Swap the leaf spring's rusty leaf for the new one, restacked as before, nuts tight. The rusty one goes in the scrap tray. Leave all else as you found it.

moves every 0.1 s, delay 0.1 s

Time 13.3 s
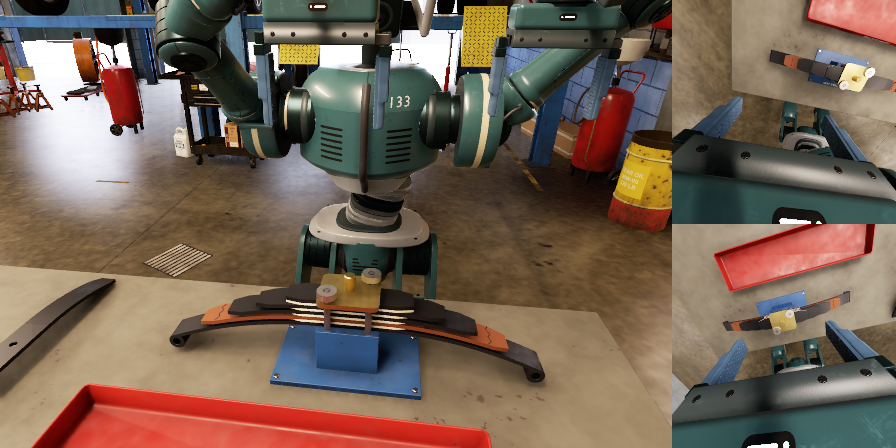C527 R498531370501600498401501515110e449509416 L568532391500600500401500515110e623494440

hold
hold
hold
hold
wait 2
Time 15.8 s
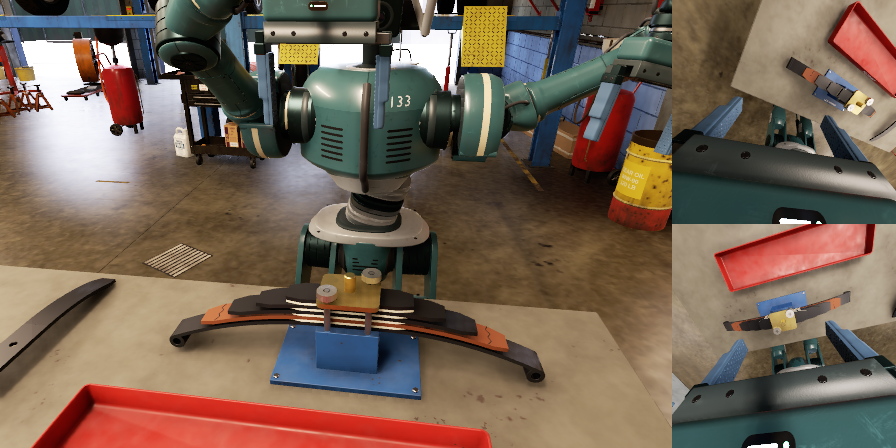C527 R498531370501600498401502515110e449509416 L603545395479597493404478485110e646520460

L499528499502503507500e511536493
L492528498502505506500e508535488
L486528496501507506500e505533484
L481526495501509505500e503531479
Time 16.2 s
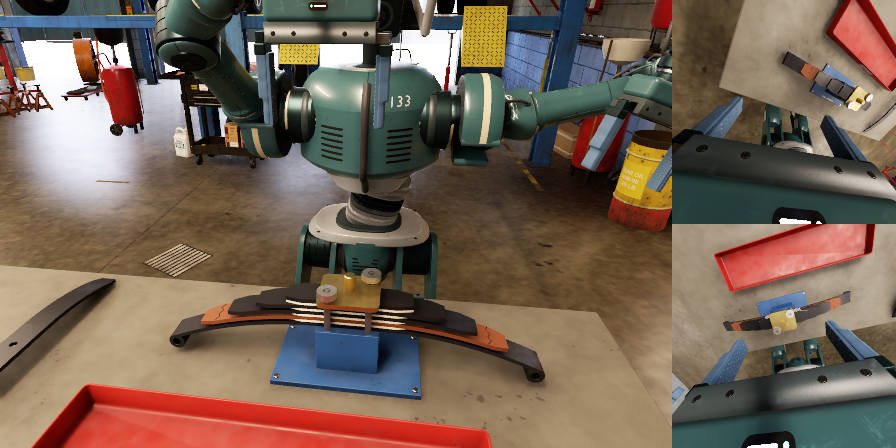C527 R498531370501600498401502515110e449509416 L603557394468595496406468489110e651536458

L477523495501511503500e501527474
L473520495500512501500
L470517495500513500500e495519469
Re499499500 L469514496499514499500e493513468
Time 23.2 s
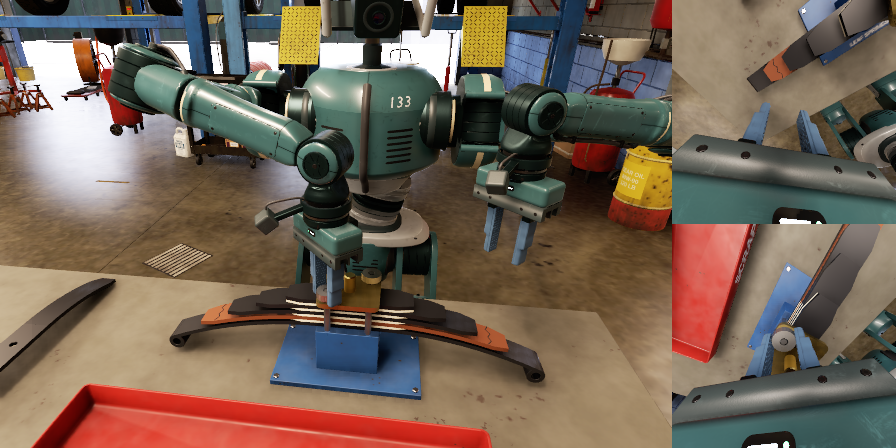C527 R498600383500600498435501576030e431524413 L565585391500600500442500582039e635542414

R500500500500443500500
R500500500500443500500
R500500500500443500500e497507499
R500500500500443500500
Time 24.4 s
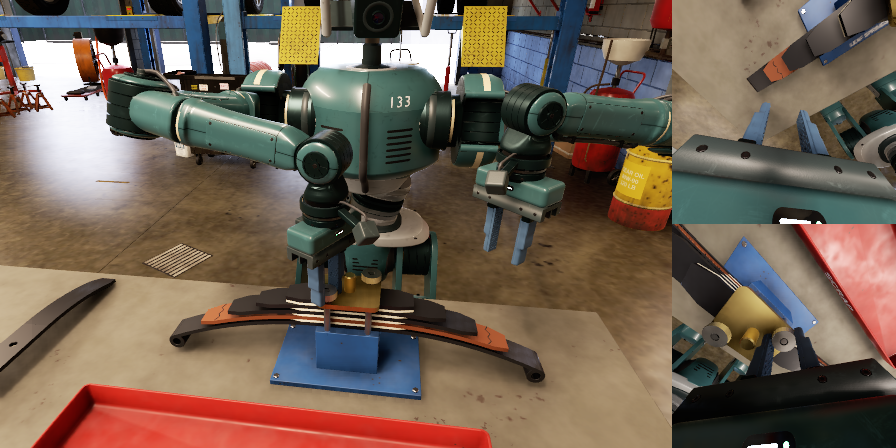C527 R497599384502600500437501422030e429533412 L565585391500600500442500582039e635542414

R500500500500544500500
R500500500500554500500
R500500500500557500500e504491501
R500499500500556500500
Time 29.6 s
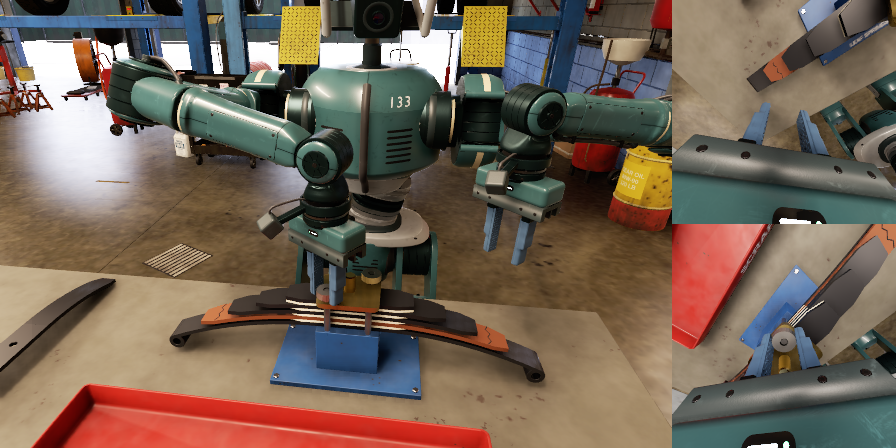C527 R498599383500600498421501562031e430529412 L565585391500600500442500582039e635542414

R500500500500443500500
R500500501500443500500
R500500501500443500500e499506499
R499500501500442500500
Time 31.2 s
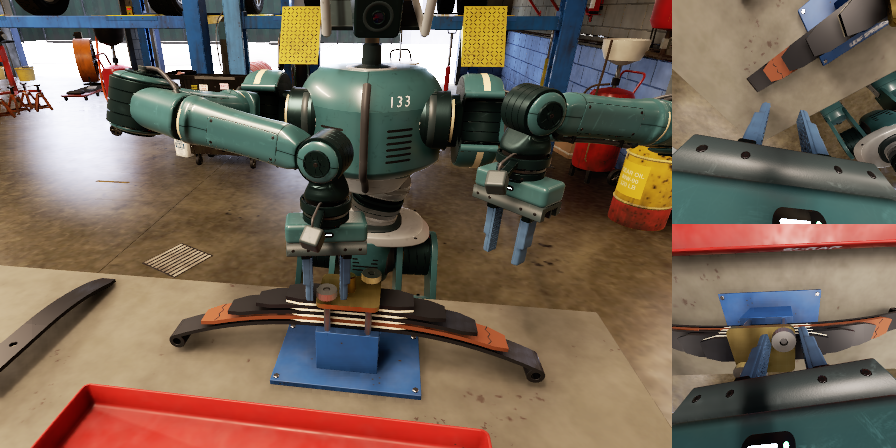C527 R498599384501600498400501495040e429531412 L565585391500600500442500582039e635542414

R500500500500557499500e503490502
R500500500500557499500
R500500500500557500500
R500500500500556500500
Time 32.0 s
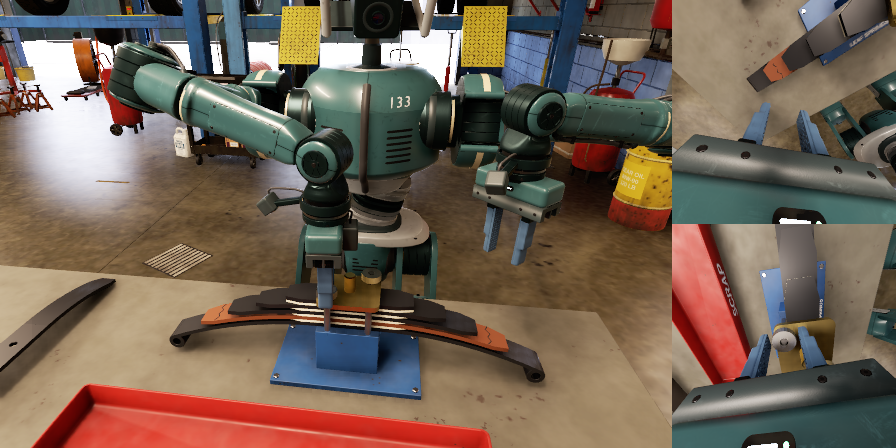C527 R498599382498600499515501599040e432523414 L565585391500600500442500582039e635542414

R500501500500557500500e506487503
R500500500500557500500
R500499500500557500500
R500500500500557500500e508486504
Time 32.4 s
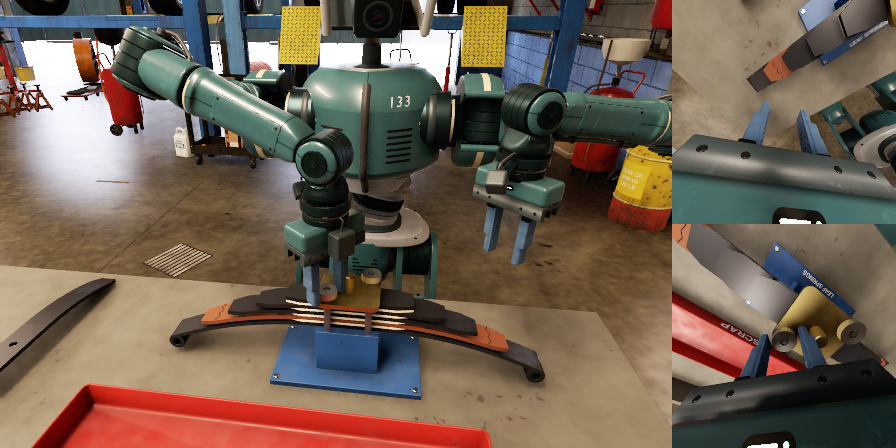C527 R497599382498600501583501556040e434518415 L565585391500600500442500582039e635542414

R500500500500557500500
R500500500500556500500
R501500500500556500500
R500500500500557500500e514483507
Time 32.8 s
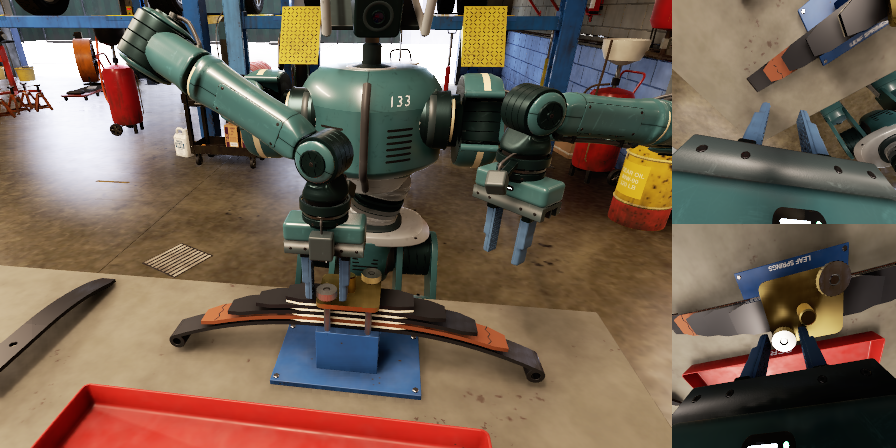C527 R497599382499600502597501477040e437512416 L565585391500600500442500582039e635542414

R500500500500557500500
R500499500500557500500
R500500500500557500500
R500500500500557500500
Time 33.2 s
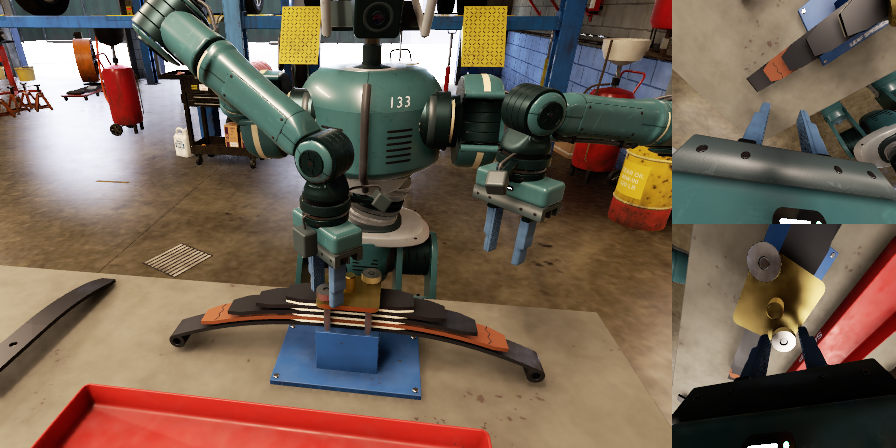C527 R497599383501600502548501412040e443505419 L565585391500600500442500582039e635542414

R500500501501553500479
R500500500501535500500
R500500499500511500500
R500500500500480500500
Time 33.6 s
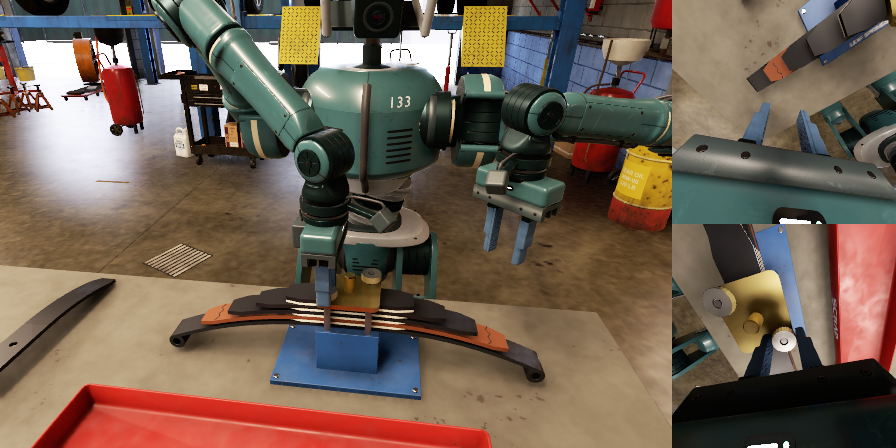C527 R497599384502600501479502402032e449500422 L565585391500600500442500582039e635542414

R500500500500456500500
R500500500500444500500
R500500500500443500500
R500500500500443500500
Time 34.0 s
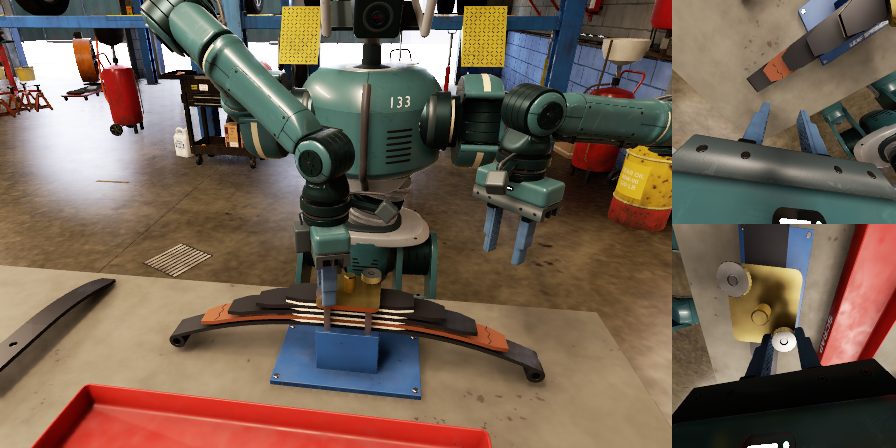C527 R496599383501600502519502402031e445504420 L565585391500600500442500582039e635542414

R500500500500443500500
R500500500500443500500
R500500500500443500500
R500500500500443500500e491512496
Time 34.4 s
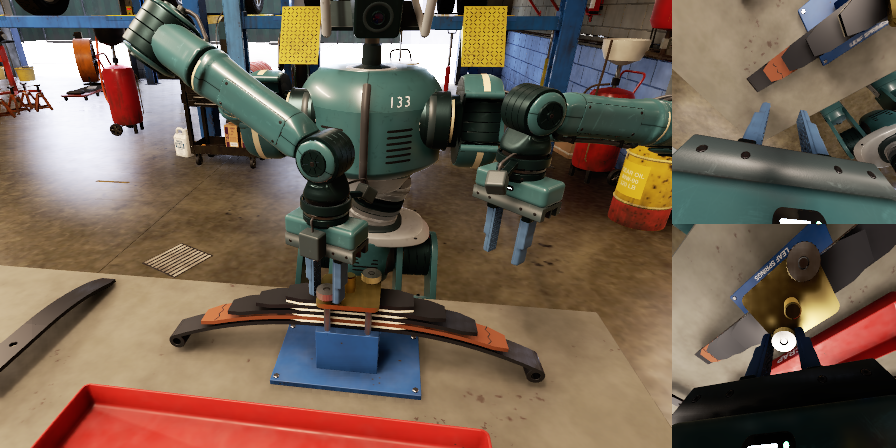C527 R497599382499600502591502458031e439511417 L565585391500600500442500582039e635542414

R500500500500443500500
R500500500500443500500
R500500500500443500500
R500500500500443500500
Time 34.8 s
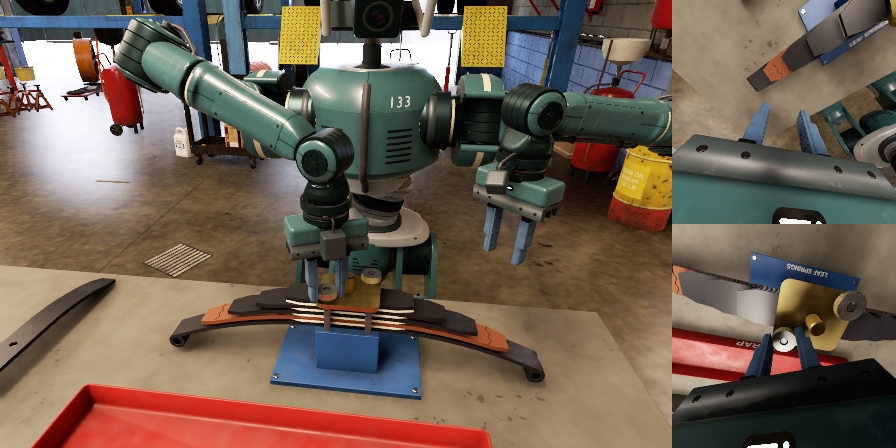C527 R497599382498600501592502539031e435517415 L565585391500600500442500582039e635542414

R500500500500442500500e495510497
R500500500500443500500
R500500500500443500500
R500500500500443500500
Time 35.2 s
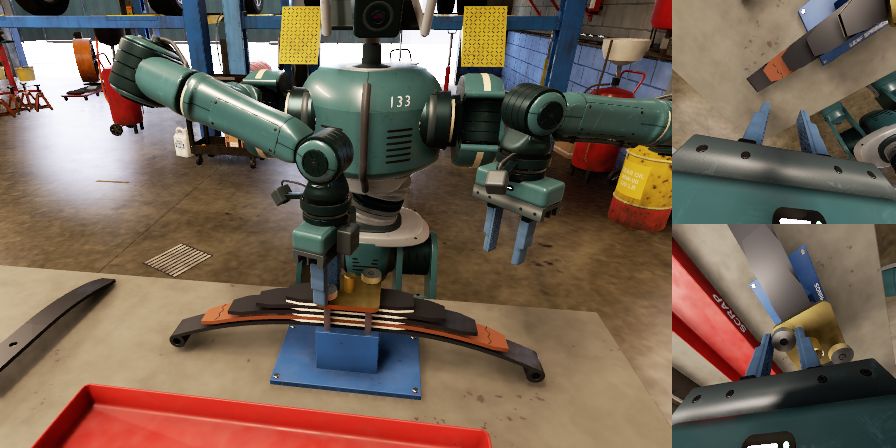C527 R498599382498600499533502594031e432522414 L565585391500600500442500582039e635542414

R500500500500442500500
R500500500500443500500e498508498
R500500500500444500500
R500500500500443500500
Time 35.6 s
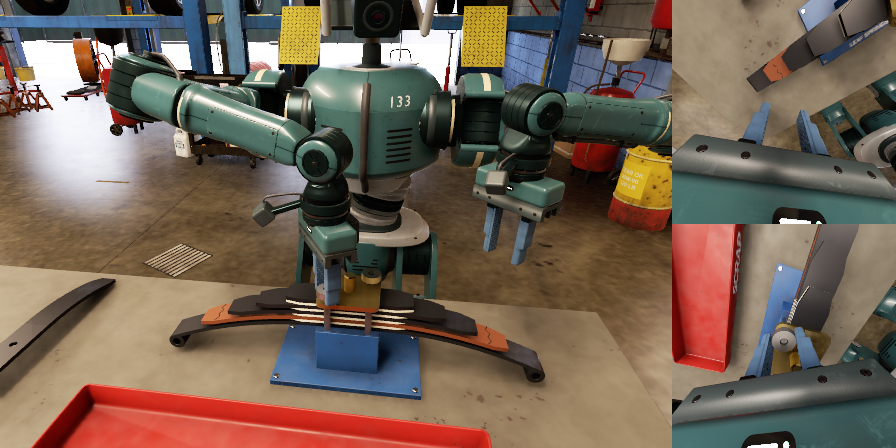C527 R498599383500600498453502588031e430527413 L565585391500600500442500582039e635542414

R500500500500443500500
R500500500500442500500e498507499
R500500500500442500500
R500500500500442500500
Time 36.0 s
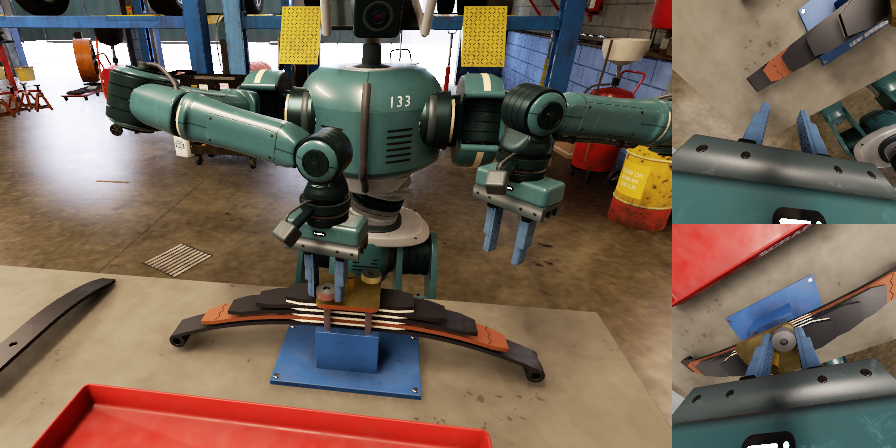C527 R498599384501600498403502524031e429531412 L565585391500600500442500582039e635542414

R500500500500443500500
R500500500500443500500e499505499
R500500500500447500500
R500500500500466500500
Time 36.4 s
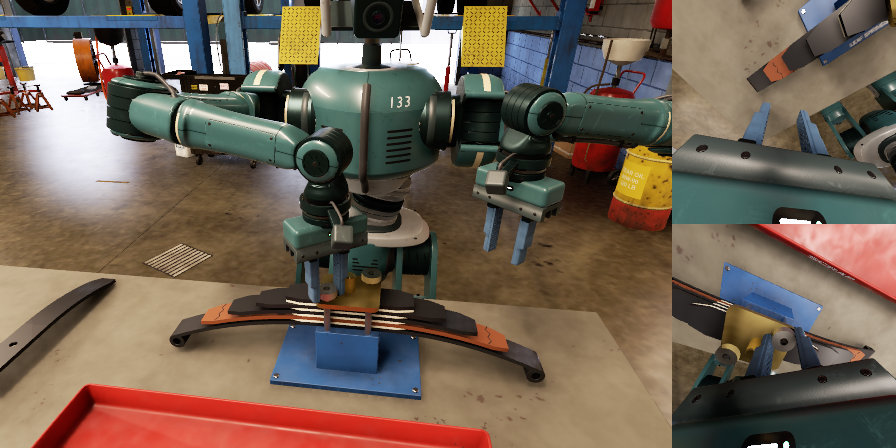C527 R497599384502600500417502444031e428534411 L565585391500600500442500582039e635542414

R500500500500487500500
hold
hold
R500500500500524500515
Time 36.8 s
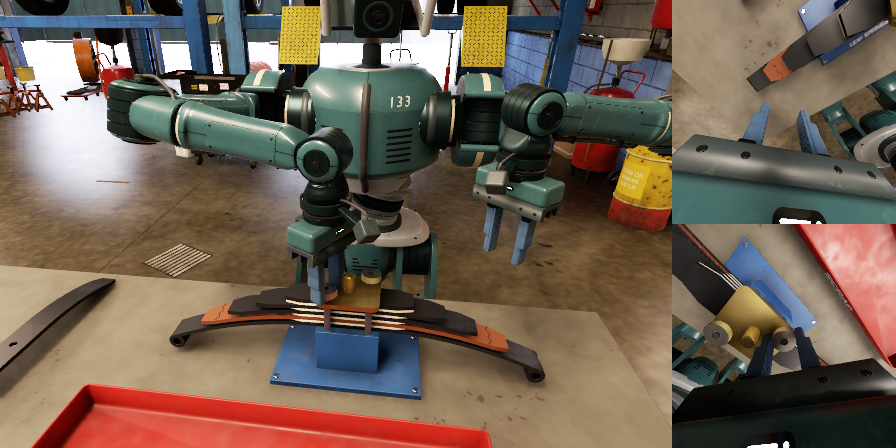C527 R497599384502600500438502422031e428535411 L565585391500600500442500582039e635542414

R500500500500547500508
R500500500500556500500e503491501
R500500500500556500500
R500499500500557500500
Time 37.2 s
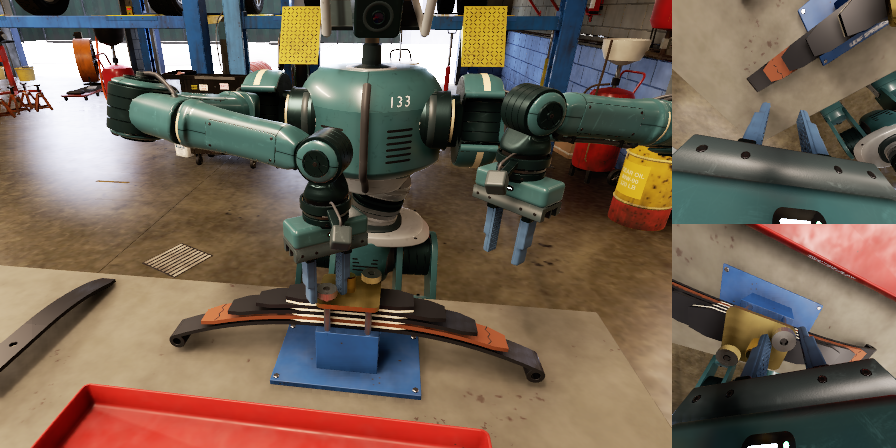C527 R497599384502600499407502464039e429533412 L565585391500600500442500582039e635542414

R500500500500558500500
R500500500500557500500e503490502
R500500500500557500500
R500499500500556500500
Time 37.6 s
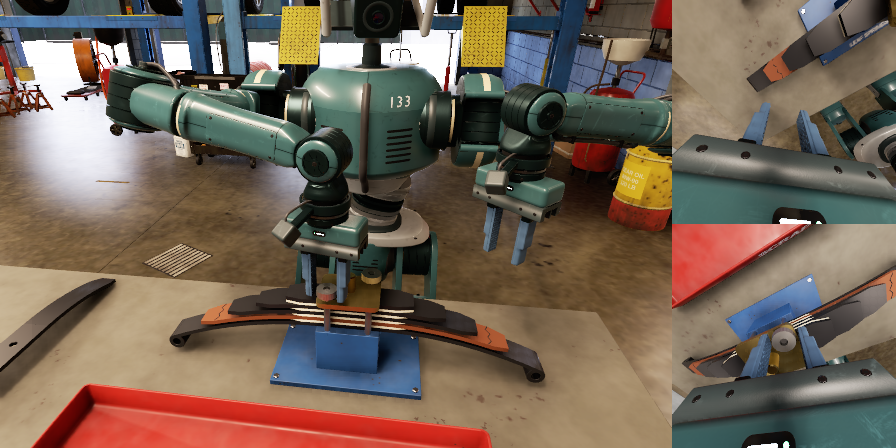C527 R498599384501600498407502536039e429530412 L565585391500600500442500582039e635542414

R500500500500556500500
R500500500500557500500e504489502
R500500500500557500500
R500500500500557500500
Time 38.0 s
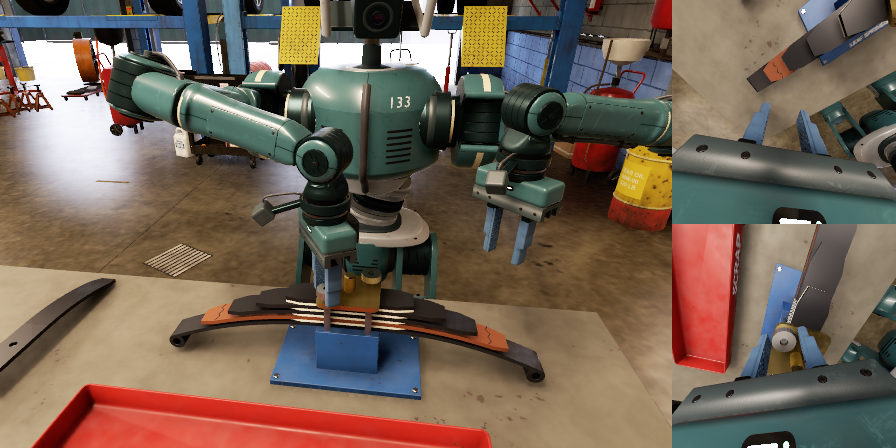C527 R498599383499600498473501596039e431526413 L565585391500600500442500582039e635542414

R500500500500557500500
R500500500500557500500e506487503
R500500500500557500500
R500500500500556500500
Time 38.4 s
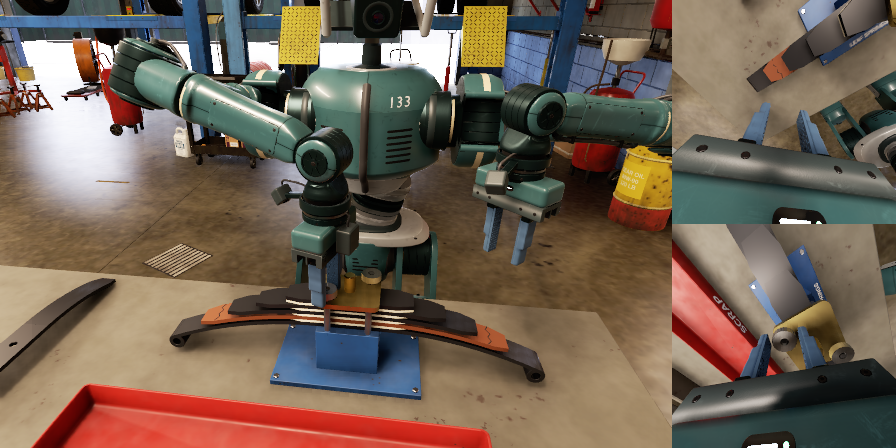C527 R498599382498600500553501585039e432521414 L565585391500600500442500582039e635542414

R500500500500557500500
R500500500500557500500e509485504
R500500500500556500500
R500499500500556500500
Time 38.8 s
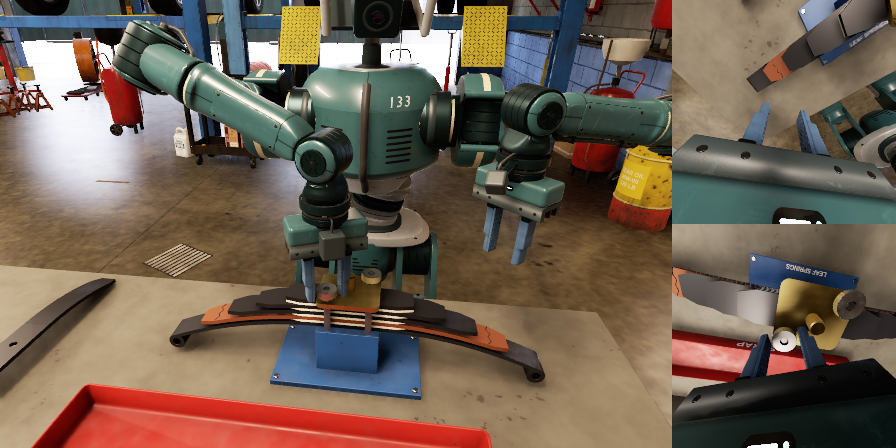C527 R497599382498600501596501528039e435516415 L565585391500600500442500582039e635542414

R500500500500557500500
R500500500500556500500
R500500500500556500500e514484507
R500500500500557500500
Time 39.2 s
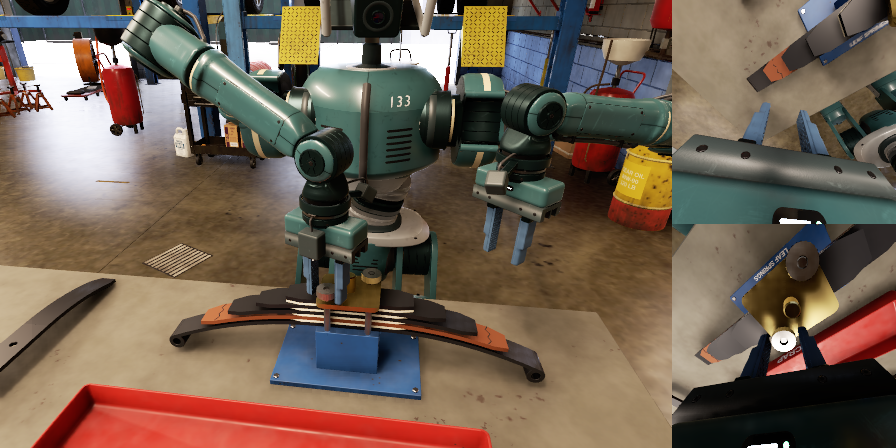C527 R496599382500600502580501439039e439510417 L565585391500600500442500582039e635542414

R500500500500557500500
R500499500500557500500
R500500500501553500479
R500500500500535500500
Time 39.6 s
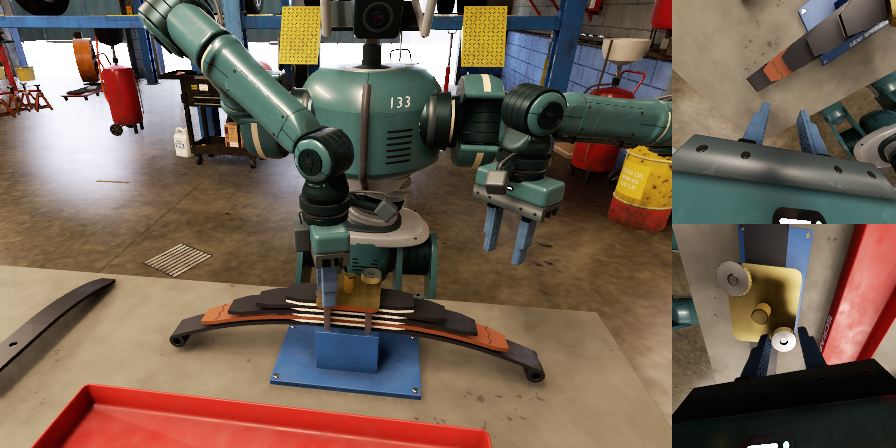C527 R496599383502600501509501400039e446503421 L565585391500600500442500582039e635542414

R500500500500511500500
R500499500500480500500
R500500500500456500500
R500500500500445500500
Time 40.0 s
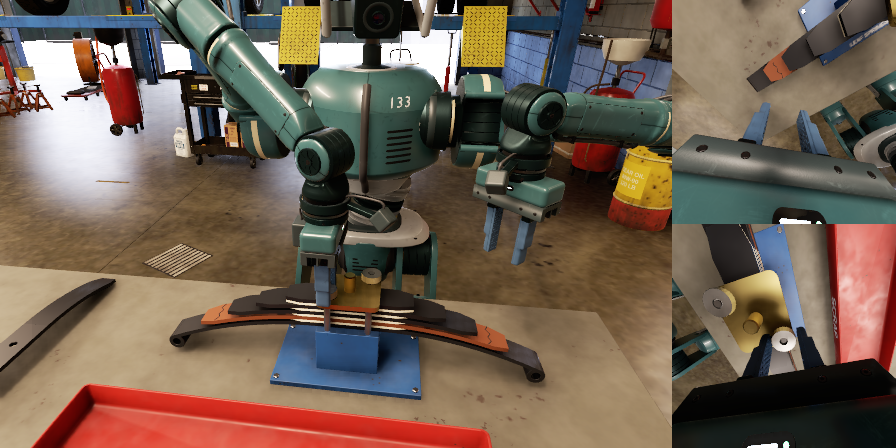C527 R497599384502600501482501402036e447502421 L565585391500600500442500582039e635542414

R500500500500444500500
R500500500500443500500
R500500500500443500500
R500500500500442500500
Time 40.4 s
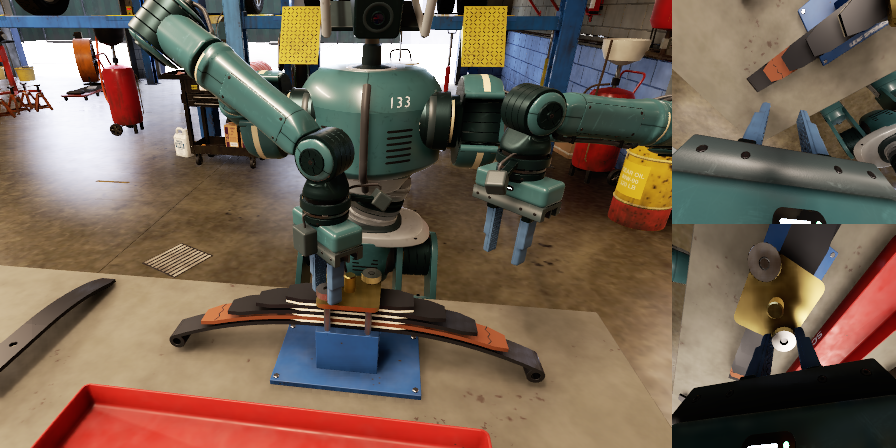C527 R496599383500600502565501424031e441508418 L565585391500600500442500582039e635542414

R500500500500443500500e491512495
R500500500500443500500
R500500500500443500500
R500500500500443500500
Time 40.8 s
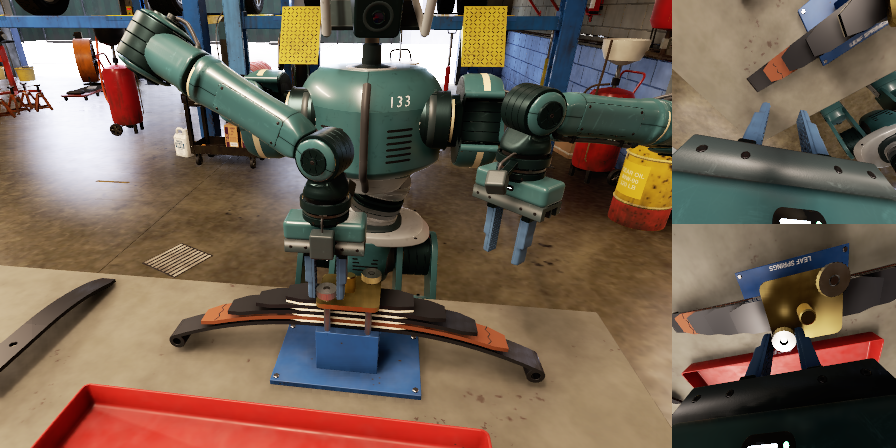C527 R497599382499600502599501488031e436514416 L565585391500600500442500582039e635542414

R500500500500443500500
R500500500500444500500e495511497
R500500500500443500500
R500500500500443500500
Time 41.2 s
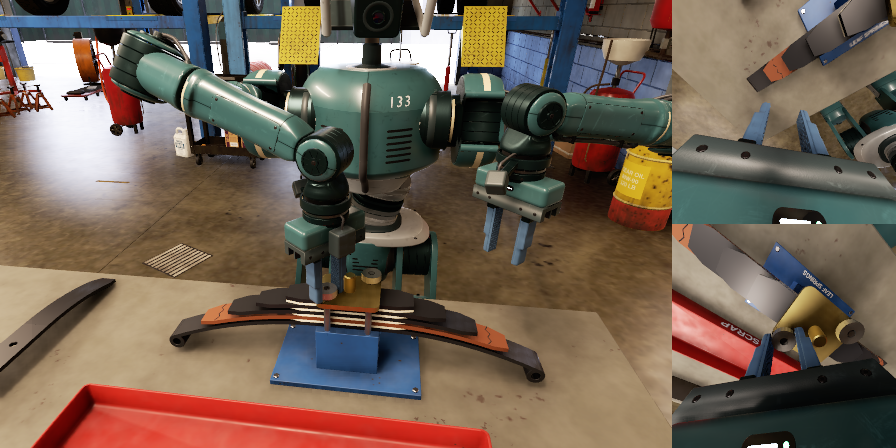C527 R498598382498600500569501573031e433520414 L565585391500600500442500582039e635542414

R500500500500443500500
R500500500500443500500e497509498
R500500500500443500500
R500500500500443500500
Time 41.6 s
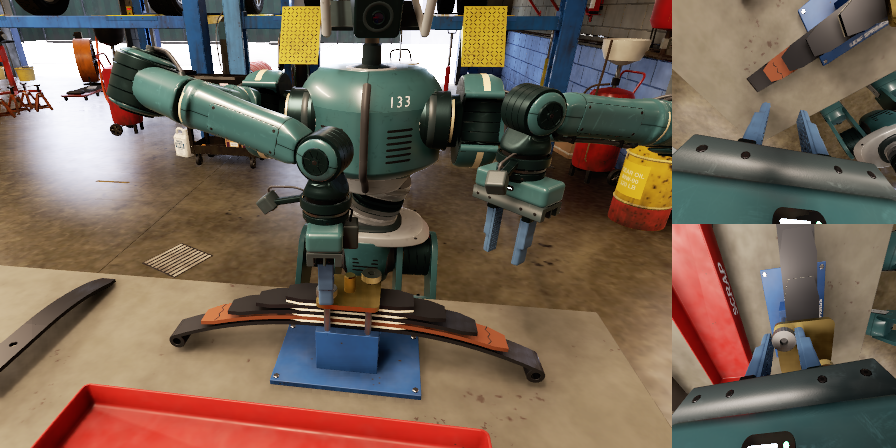C527 R498598383498600498492501600031e431525413 L565585391500600500442500582039e635542414

R500500500500443500500
R500500500500443500500e498507498
R500500500500443500500
R500500500500443500500
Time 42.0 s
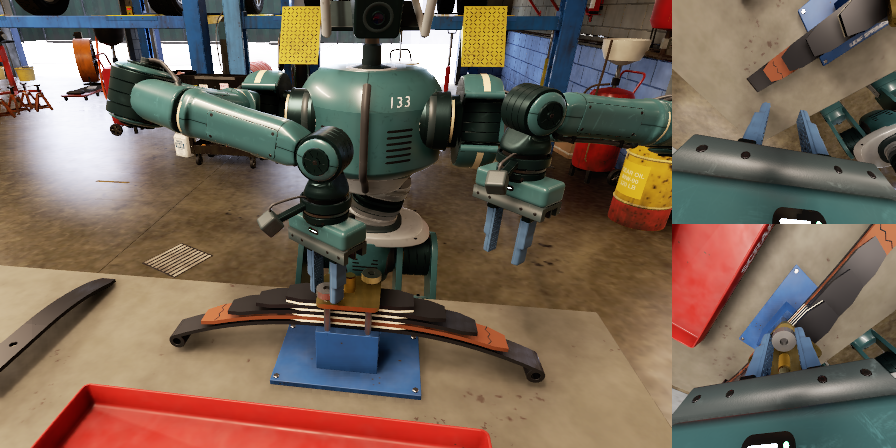C527 R498598383500600498428501569031e430529412 L565585391500600500442500582039e635542414

R500500500500442500500
R500500500500443500500e499506499
R500500500500443500500
R500500500500442500500
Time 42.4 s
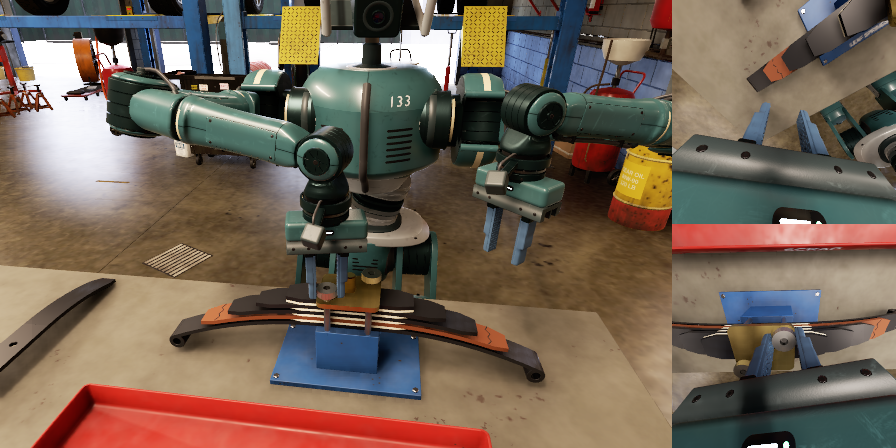C527 R498598384502600499402501483031e429532412 L565585391500600500442500582039e635542414

R500500500500446500500
R500500500500466500500
R500500500500487500500
hold
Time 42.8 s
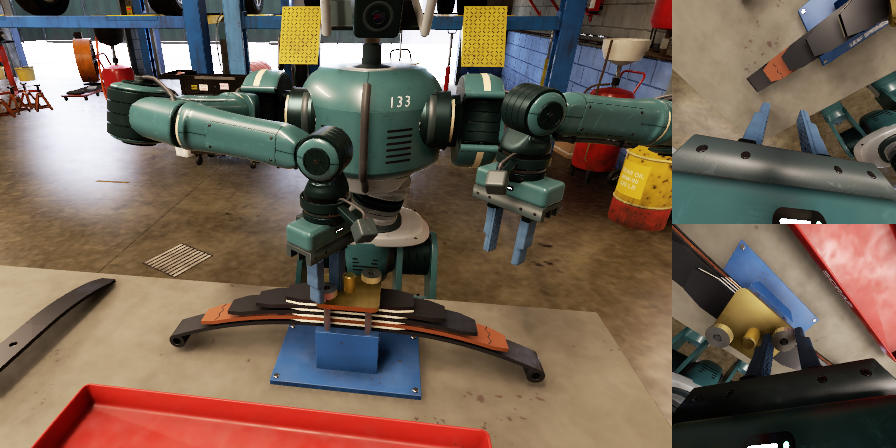C527 R497598384502600500436501423031e428535411 L565585391500600500442500582039e635542414

hold
R500500500500522500514e501494501
R500500500500545500508
R500500500500555500500
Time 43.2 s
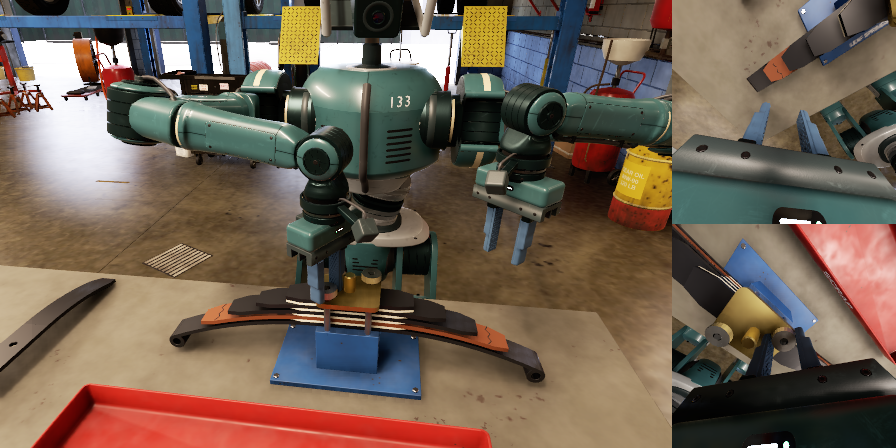C527 R497598384502600500429501430034e428535411 L565585391500600500442500582039e635542414

R500500500500556500500e500492502
R500500500500556500500
R500500500500556500500
R500500500500555500500e502491502
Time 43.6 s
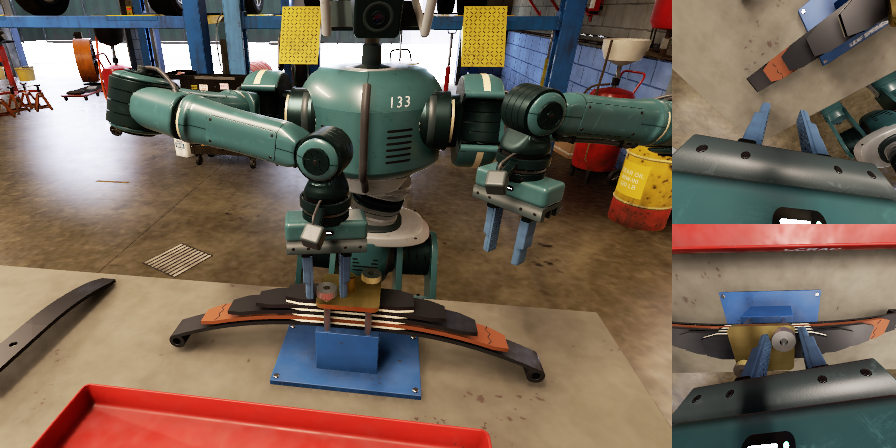C527 R498598384501600498400501503039e429531412 L565585391500600500442500582039e635542414

R500500500500555500500
R500500500500555500500
R500500500500556500500
R500500500500556500500e501489503
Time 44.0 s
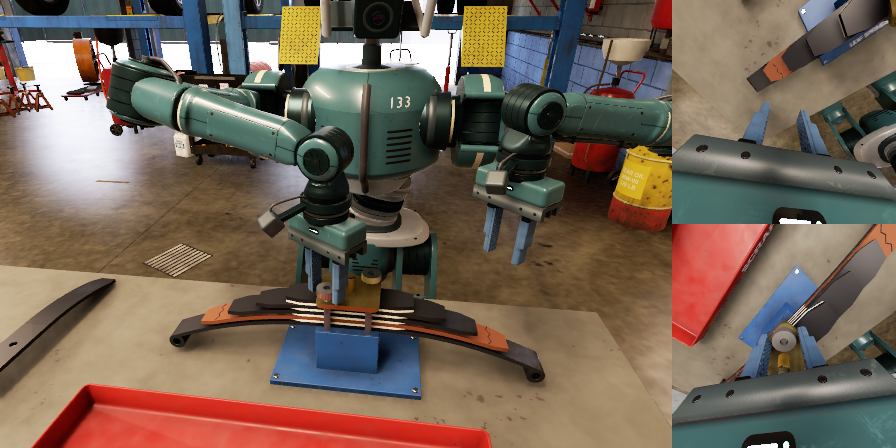C527 R498598383499600498434501575039e430528412 L565585391500600500442500582039e635542414

R500499500500556500500
R500500500500555500500
R500500500500555500500
R500500500499556500500e505488503
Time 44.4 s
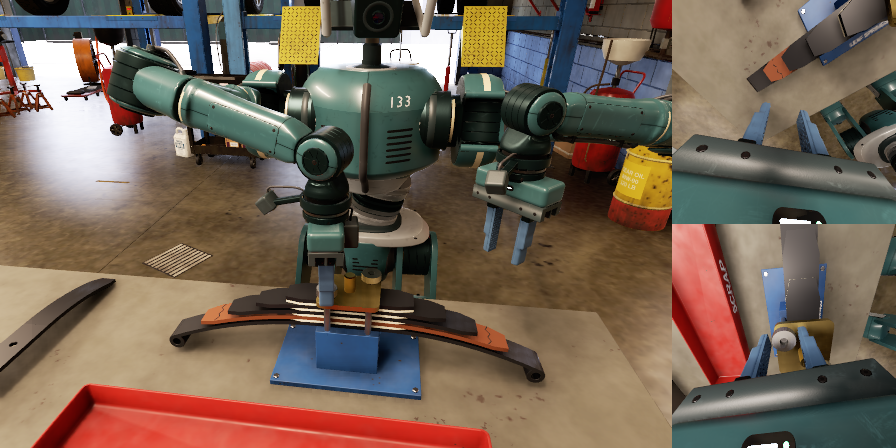C527 R498598382498600499509501600039e431524413 L565585391500600500442500582039e635542414

R500500500499556500500
R500500500500556500500
R500500500500556500500e507487503
R500500500500556500500
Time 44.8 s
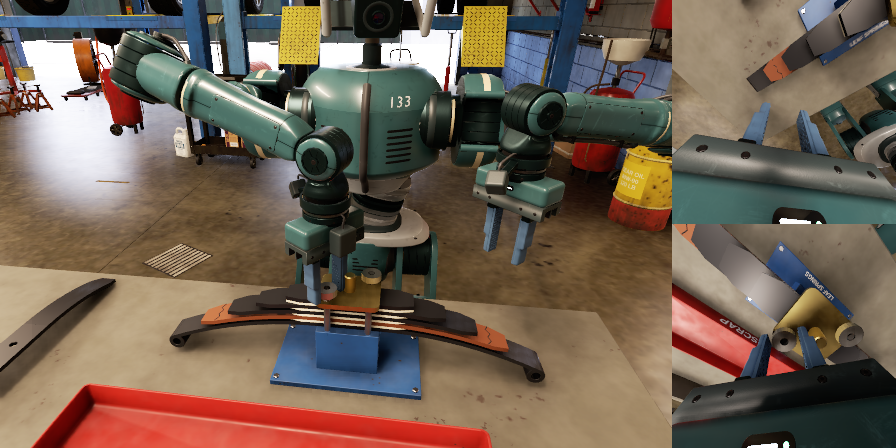C527 R497598382498600500579502561039e433520414 L565585391500600500442500582039e635542414

R500500500500556500500
R500500500500555500500e509486505
R500500500500555500500
R500499500500556500500
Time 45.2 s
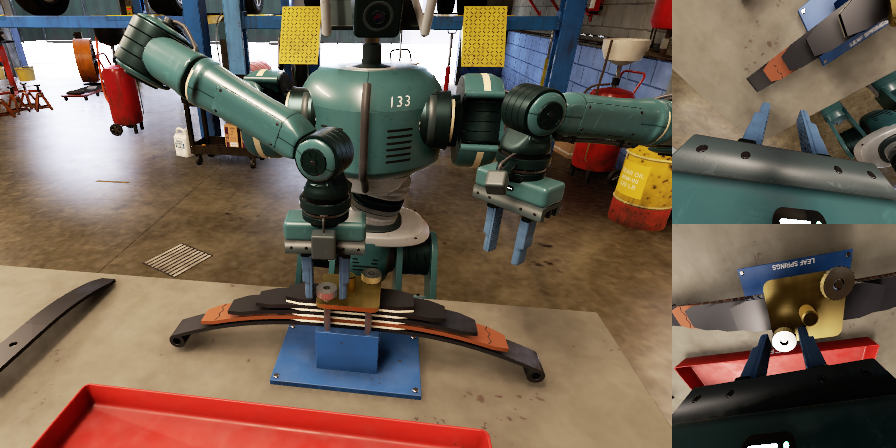C527 R497599382499600502599502485039e436514416 L565585391500600500442500582039e635542414

R500500500500556500500
R500500500500556500500
R500500500500556500500
R500499500500555500500e516483508
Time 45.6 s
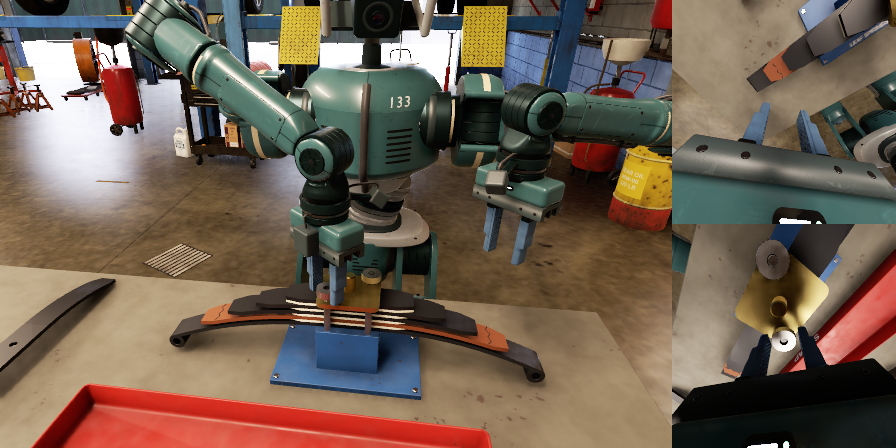C527 R496598383500600502556502417039e441508418 L565585391500600500442500582039e635542414

R500500500500552500479
R500500500500535500500
R500500500500510500500
R500500500500480500500
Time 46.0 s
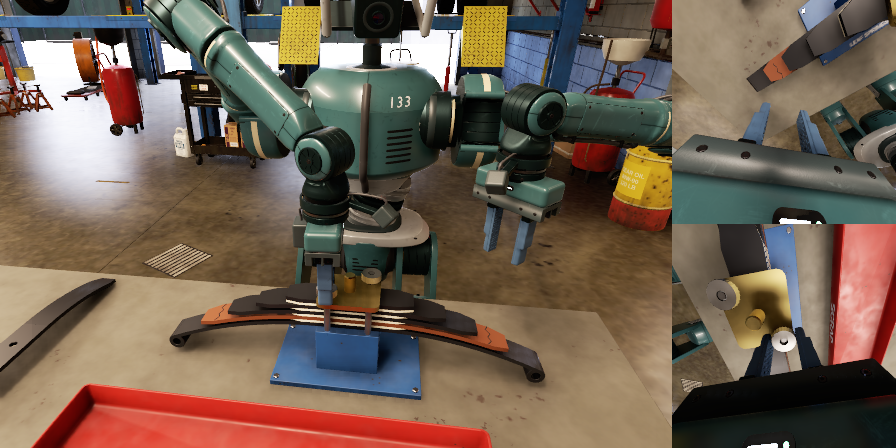C527 R497598383502600501493501400032e447502421 L565585391500600500442500582039e635542414

R500500500500457500500
R500499500500446500500
R500499500500444500500
R500499500500444500500
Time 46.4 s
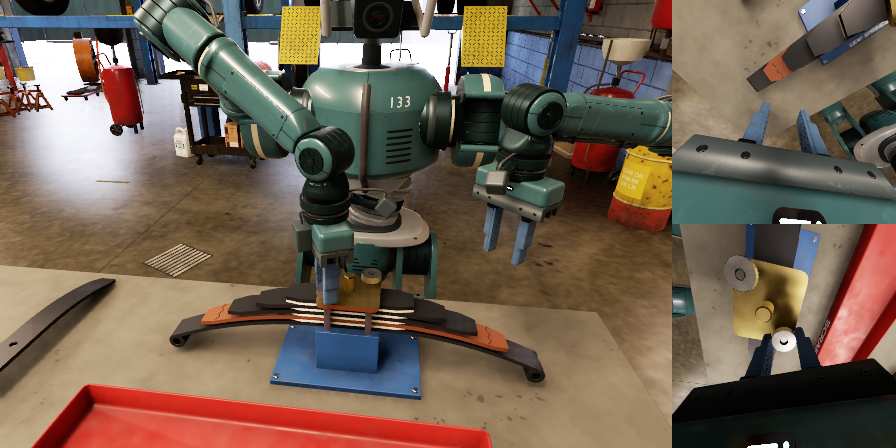C527 R496598383501600502539501408031e442506419 L565585391500600500442500582039e635542414

R500499500500444500500
R500499500500444500500
R500499500500444500500
R500499500500444500500e493511496
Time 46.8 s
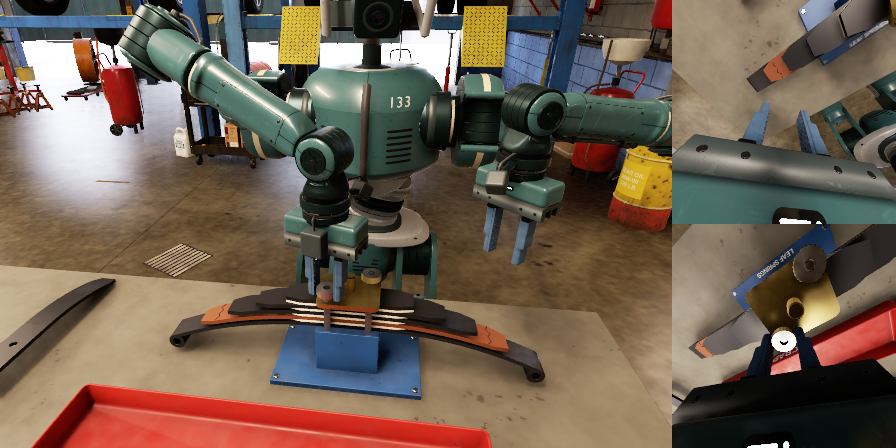C527 R497598382499600502594501465031e437513417 L565585391500600500442500582039e635542414

R500499500500444500500
R500499500500444500500
R500499500500444500500
R500499500500444500500
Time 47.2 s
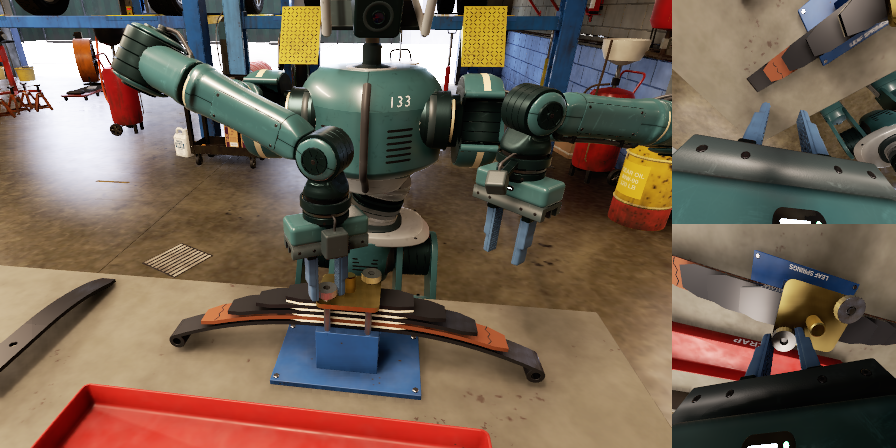C527 R497598382498600501589501545031e434518415 L565585391500600500442500582039e635542414

R499498500500444500500e496509498
R499498500500444500500
R499498500500444500500
R499498500500444500500
